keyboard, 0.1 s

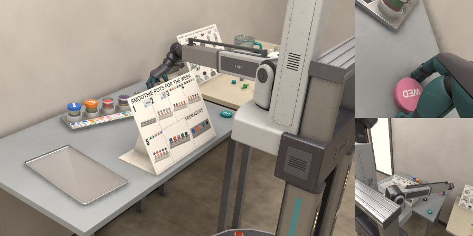R -46 899 2191, -1 100 0, -90 0 -43, 68, tips 15 6 122, 23 89 123, 6 89 123, -9 31 78, -18 32 70. Base. Camera 914, 3 44 90, 100 -6 0

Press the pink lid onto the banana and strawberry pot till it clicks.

> x8 thumb 0 2 0 index 0 -1 0 middle 0 -2 0
